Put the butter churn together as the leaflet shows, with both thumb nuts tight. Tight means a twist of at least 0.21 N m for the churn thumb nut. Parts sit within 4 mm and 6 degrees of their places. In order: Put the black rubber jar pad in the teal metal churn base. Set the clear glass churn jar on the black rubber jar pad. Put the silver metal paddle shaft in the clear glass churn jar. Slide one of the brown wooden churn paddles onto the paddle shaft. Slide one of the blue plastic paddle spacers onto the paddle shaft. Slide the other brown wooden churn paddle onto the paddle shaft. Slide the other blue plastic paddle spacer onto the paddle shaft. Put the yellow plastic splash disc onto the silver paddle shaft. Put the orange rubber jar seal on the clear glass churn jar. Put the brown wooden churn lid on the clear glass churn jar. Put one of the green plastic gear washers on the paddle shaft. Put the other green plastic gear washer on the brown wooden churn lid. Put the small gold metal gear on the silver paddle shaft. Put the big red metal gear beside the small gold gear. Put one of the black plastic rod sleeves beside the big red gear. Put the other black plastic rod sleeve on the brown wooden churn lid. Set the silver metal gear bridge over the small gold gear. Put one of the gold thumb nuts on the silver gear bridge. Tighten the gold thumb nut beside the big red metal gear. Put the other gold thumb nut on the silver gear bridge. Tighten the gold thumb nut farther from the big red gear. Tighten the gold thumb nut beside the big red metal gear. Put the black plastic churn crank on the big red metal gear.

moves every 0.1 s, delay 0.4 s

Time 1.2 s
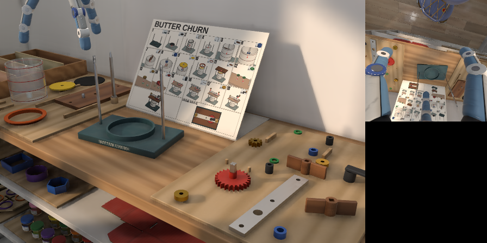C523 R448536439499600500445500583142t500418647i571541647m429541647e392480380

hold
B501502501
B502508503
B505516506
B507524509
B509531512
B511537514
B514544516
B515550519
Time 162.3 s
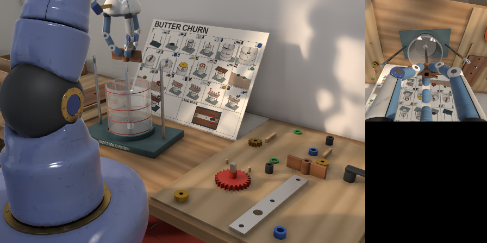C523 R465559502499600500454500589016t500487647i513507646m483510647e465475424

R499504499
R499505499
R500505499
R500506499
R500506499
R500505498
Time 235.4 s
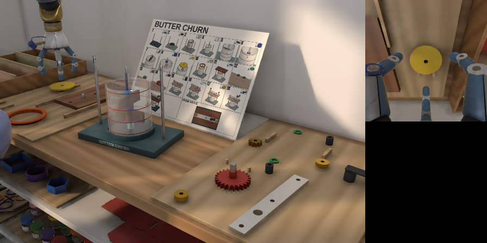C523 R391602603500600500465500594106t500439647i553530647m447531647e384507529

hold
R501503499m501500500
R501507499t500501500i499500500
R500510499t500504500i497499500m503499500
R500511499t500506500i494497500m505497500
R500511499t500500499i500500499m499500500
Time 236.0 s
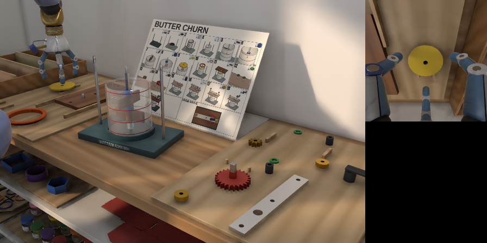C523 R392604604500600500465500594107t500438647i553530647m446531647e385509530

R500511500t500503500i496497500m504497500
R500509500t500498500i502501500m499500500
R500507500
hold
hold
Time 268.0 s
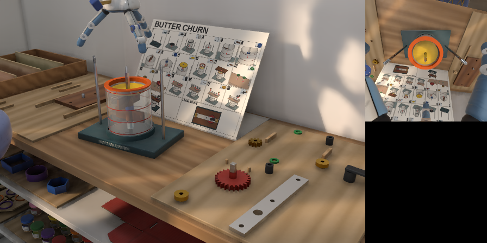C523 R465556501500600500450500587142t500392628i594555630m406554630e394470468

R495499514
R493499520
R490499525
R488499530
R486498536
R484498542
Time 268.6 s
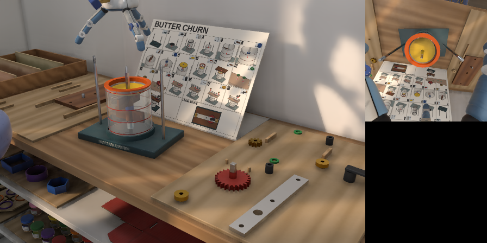C523 R464556505500600500450500587142t500391627i595555629m405555629e393470469

R483499544
R483499544
R484500540501501500500
R485503535501504500500
R487505530500509500500
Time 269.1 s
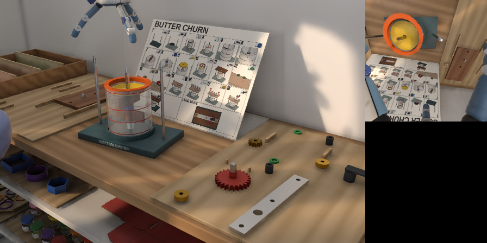C523 R456555524500600500450500587142t500391627i595555629m405555629e394471474

R490506525500514500500
R492507519501517500500
R493508515501518500500
R493510514501518500500
R493511514501518500500
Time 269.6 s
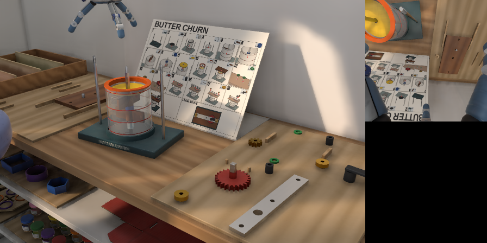C523 R449556544500600499459501591142t500391627i595555629m405555629e396475484

R493511514500518500500
R493511514500517500500
R494511514500517500500
R494511513501518500500
R493511513501518500500
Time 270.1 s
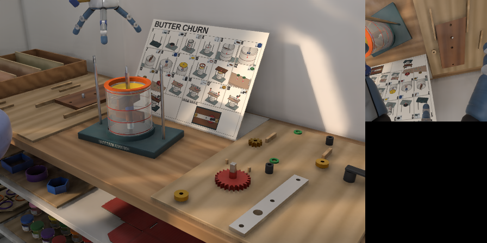C523 R445562552500600500492500600142t500391627i595555629m405555629e397478490

R493510514500518500500
R493511514500518500500
R494511514500518500500
R494511514500517500500
R494511514501517500500
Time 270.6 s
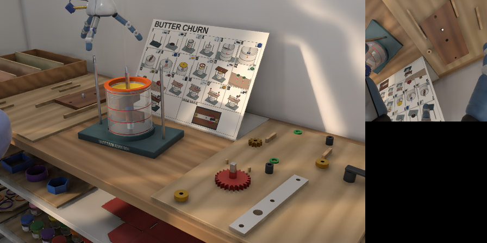C523 R441568560500600501526500596142t500391627i595555629m405555629e397481496

R494511513501518499500
R494510513500518499500
R494510514500518500500
R494511514501518500500
R493511514501517500500
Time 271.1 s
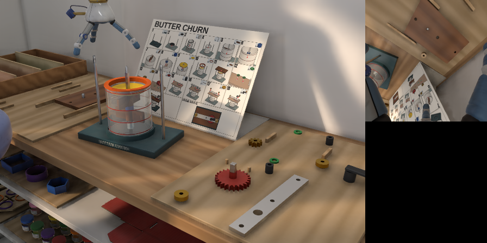C523 R437574568500600501557500582142t500391627i595555629m405555629e396485503

R493510514500517500500
R494511514500518500500
R494511514501518500500
R494511513501518500500
R494510513500517500500
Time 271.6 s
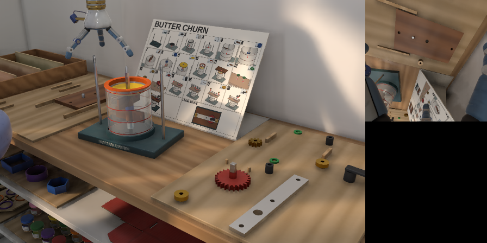C523 R434580576500600501581500558142t500391627i595555629m405555629e395490510

R495511513500516500500
R495512511500515499500
R496513509501512499500t500501500i499499501m501499501
R497516508501507500500t500504502i495497504m505497504
R499519507500504500500t500505504
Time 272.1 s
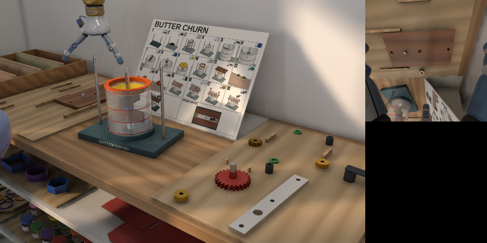C523 R430586584500600500596500527142t500391627i595555629m405555629e393496517

R500523506500501500500t500506505i495497503m505497503
R501524506t500505505i495498503m504498503
R501522505t500504504i495498503m504498503
R501519504t500504503i495497503m504498503
R500514503t500505504i496497503
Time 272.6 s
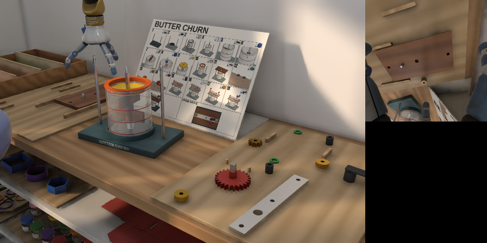C523 R429595589501600500599499511142t500395630i591553632m409552632e392502523

R500509502
Rt500501500m504498503
Rt500503502i494497504m508495505
Rt500500501i500500501m501499500
Rt500500501i501501500
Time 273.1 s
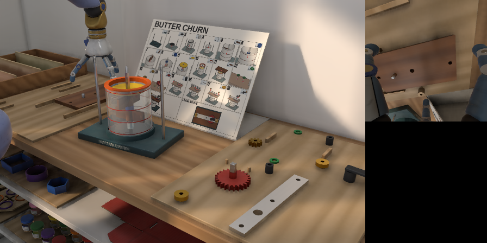C523 R429605591500600500599500512142t500402636i585549636m415549636e394509527

R501501499
R501505498
R501508498m499501500
R501510498
R501511498
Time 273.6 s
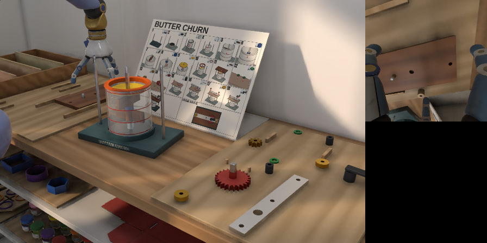C523 R429606591501600501599499512142t500403638i583548638m418547638e394509527

R501512499
R500510500
R500508500
R500505500
hold
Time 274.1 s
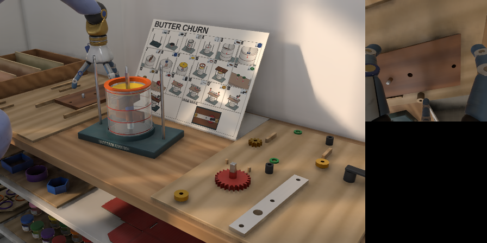C523 R430611590500600501599499512142t500403637i584549637m416549637e395511527

R500500500
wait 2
Rt500506504i494497504m505497504
hold
Rt500506504i494497504m505497504
Rt500505503i496497504m505497504
Ri497498503m505497503
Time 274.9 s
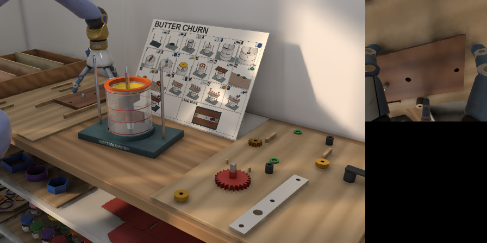C523 R430614590501600501599499512142t500403637i584549637m416549637e395513528

Rt500499499i496497503m505497503
Ri494496504m505497503
Ri498499501m499500500
Rt500508504i487493505m510494504
Rt500518507i475486508m522487507
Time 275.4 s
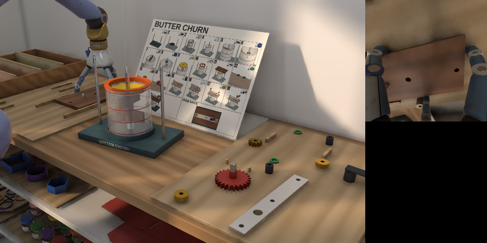C523 R430614590501600501599499512142t500410642i578545642m422545642e395513528

Rt500525508i465480508m532482508
Ri469482506m532482507
Ri472484505m531481507
Ri473485505
R500500499i473486505m531480507
R500499499
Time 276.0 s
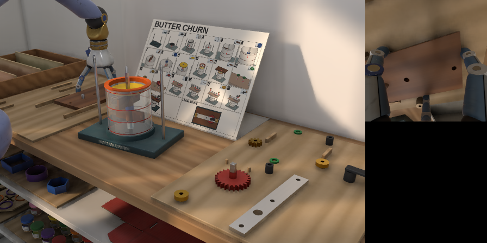C523 R430614590501600501599499511142t500414644i569540647m428542645e395513528

R500498499
R500497499
R500496499t499519505i473488505m532479507
R501494499
R501493498t499520505i478491503
R501492498
R501492499t499520505i480492503m531479506
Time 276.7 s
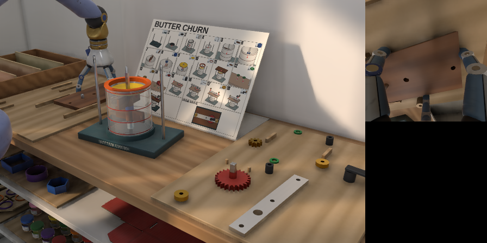C523 R430613590501600501599499511142t500415644i567537648m428542645e395513528

R501491499t499520505
R501491499t498520505
R501493499t498521505m531478506
R501496500t498521505
R499499501t500518502i480486497m522489499
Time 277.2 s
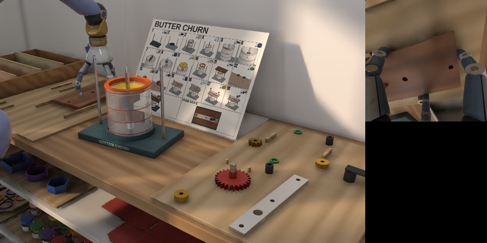C523 R430611590501600502599499510142t500415644i563536649m428540645e395511527

Rt500510501i489491497m512495499
Rt500509501i491492497m510495498
Rt500504500m506494499
Rt500504500i498498500m507493499
Rt500504500i497498500m508492499
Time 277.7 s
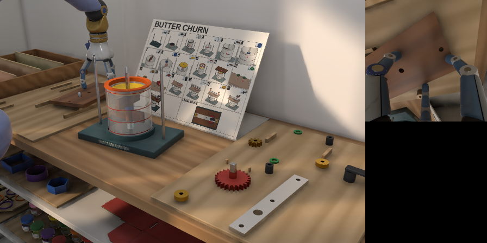C523 R431608590501600501599499512094t500438649i542527651m454525651e395510527

Rt500504500i496498500m509491499
Ri496498499m510490499
Rt500502500
hold
hold
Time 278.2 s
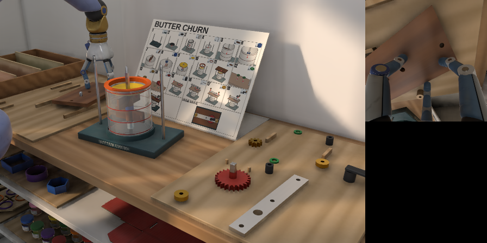C523 R431608590501600500599499512075t500448650i533519649m461526650e395510527

hold
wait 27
R497495501t500494500i507504501m500495500
R497490501t500496500i504502501m504494499
R498486500i506504501m499496499
R500484500t500503498i506503499m497500498
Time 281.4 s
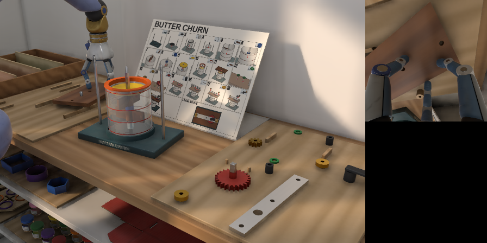C523 R431608590501600500599499512068t500451650i529517648m464526650e395510527

R501483500t500499497i513507498m488506497
R501483500t500503497i507504498m493503497
R500486500t500496498i509506499m491505498
R500489500t500499499i504503499m496502499
R500493500t500492500i508505500m492504500
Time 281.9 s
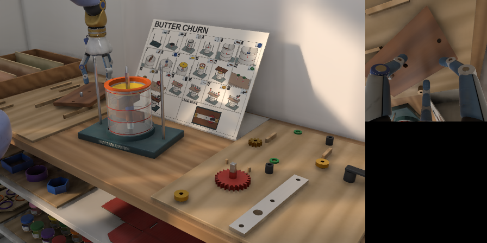C523 R430602590501600501599499512073t500448650i535520649m465521649e394507526

Rt500489500i511506500m489506500
R500499500t500484500i514508500m486508500
Rt500482500i515509500m484509500
Rt500482500i516509500m484509500
Rt500485498i516509497m484509497
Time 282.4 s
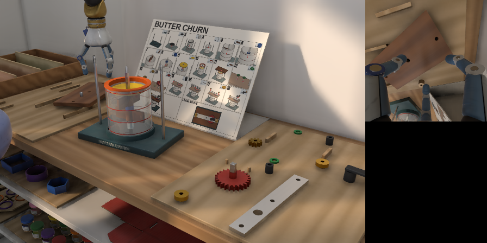C523 R430596590501600501599499512089t500447647i546526647m455526646e393505524

Rt500484494i515509493m485509493
Rt500486493i512507493m488507493
Rt500489494
Ri504502497
Rt500499499
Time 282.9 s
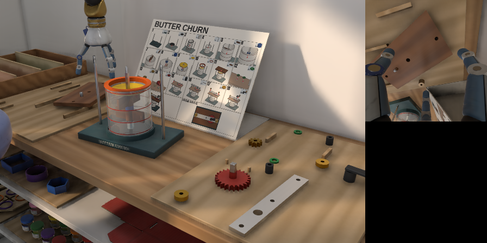C523 R430596590501600501599499512142t500420647i570540647m431540646e393505524

hold
hold
R499503498500503500500t500498498i502501498m498501498
R499506497500507499500
R498509496499510499500t500495496i505503496m495503496
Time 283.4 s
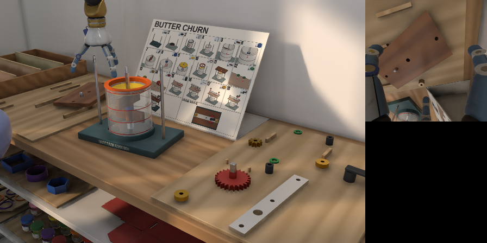C523 R430596590501600501599499512142t500405639i581547640m419547640e393505524

R498511495499512499500t500497498i503502498m497502498
R498513494499514499500t500493495i507504495m493504495
R497514493499515498500t500498498i502501498m498501498
R497513494499513498500t500493494i507504495m493504495
R497511495499511499500t500498498i503502498m498502498
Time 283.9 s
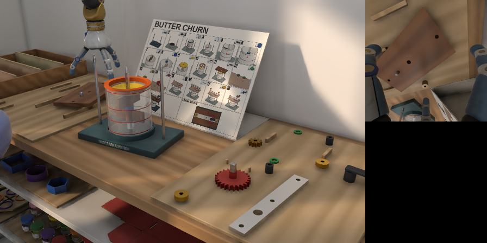C523 R429599589502600500600498500142t500403636i584548637m416548637e392505525

R498508496499509499500t500493494i508504495m493504495
R498505497499507499500t500495496i505503496m495503496
hold
hold
R501500500
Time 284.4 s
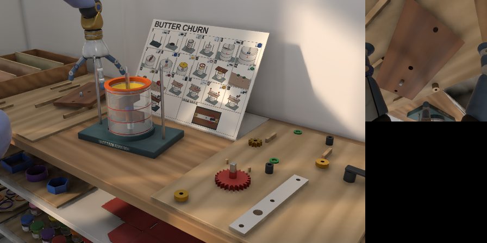C523 R428606586504600497597496476142t500396631i591553632m409552632e390505526

hold
R500501500
R500503499
R499506499
R499509499501500500500
R499510499
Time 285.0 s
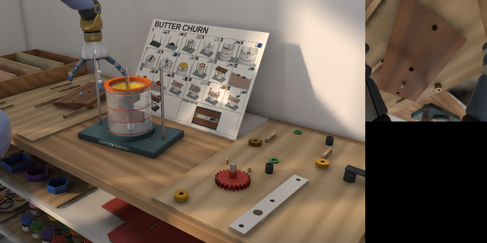C523 R428607586504600496596495472142t500391627i595555629m405555629e389506527

R500510498
R500510499
R500509499
R500506500
R501503500
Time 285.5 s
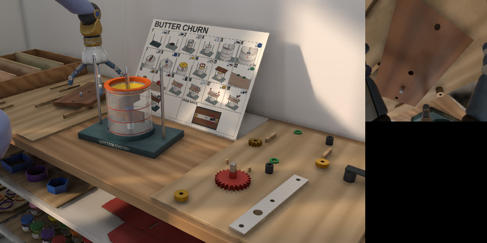C523 R427611585504600497596495472142t500391627i595555629m405555629e389507528

hold
R500500499
hold
Rt500503502i497498502m503499502
Rt500508507i492495506m508495506
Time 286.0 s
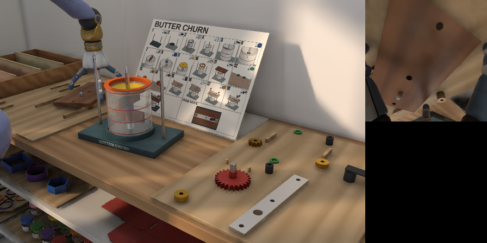C523 R428614585504600497596495472142t500391627i595555629m405555629e389509528

Rt500512510i489493509m511494508
Rt500512510i489494509m511494508
Rt500508506i491495507m509495507
Rt500503501m501499500
Rt500511505i484490507m509494505
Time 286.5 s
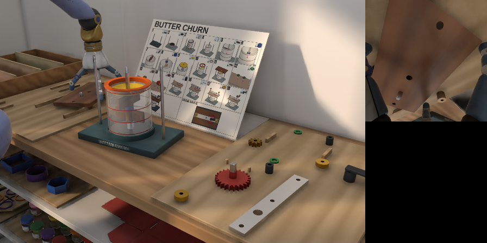C523 R427614585504600497596495472142t500396631i590552633m409552632e389509528

Rt500519508i474484510m520487509
Rt500522509i471482510m524485510
R500501500t500525510i477481508m522484508
Rt500525511i487482506m512485506
Rt500520510i500486503m499489502
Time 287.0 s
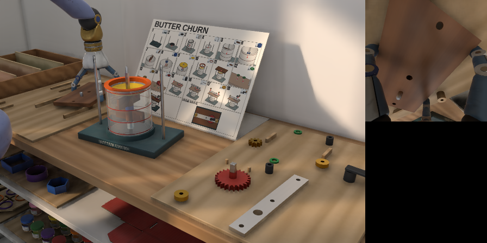C523 R427614585504600497596495472142t500402636i580548640m418549638e390509528

Rt500517509i506488502m491492500
Rt500514508i509492500m489495498
R499501500t500513506i508494499m489497497
R499500500t500511506i507495499m492498497
Rt500510505i505496499
R500498500t500509505m496497499
